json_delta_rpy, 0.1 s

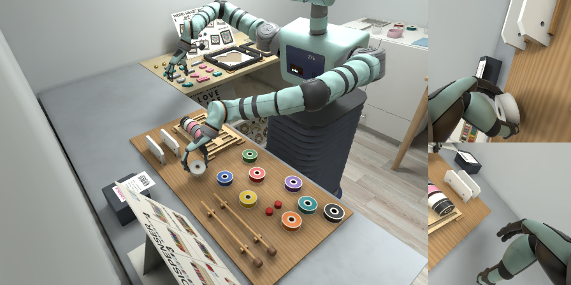R 492 -383 182, 0 0 -100, 100 0 0, 68, tips 13 -1 105, 20 80 105, 6 79 105. L 694 45 60, 18 32 -93, -95 31 -8, 50, tips 13 -8 105, 20 -71 106, 6 -71 105. Base. Camera 1026 654 704, -44 -65 -62, -80 59 -6

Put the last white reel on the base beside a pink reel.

{"left": {"position": {"x": -7.2, "y": -6.1, "z": 2.1}, "rotation": {"roll": -4.1, "pitch": 1.1, "yaw": 1.0}, "grip": 0.44}}
